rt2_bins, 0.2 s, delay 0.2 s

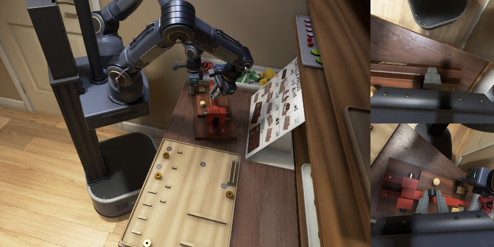R 395 -313 911, -21 35 -91, 1 93 36, 17. L 379 -142 810, 0 0 -100, 36 93 0, 0. Base. Camera -89 -1067 1601, 31 65 -70, 92 -40 3

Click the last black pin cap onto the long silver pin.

0 164 153 115 109 153 110 255 128 128 128 128 128 128 254 128 128 128
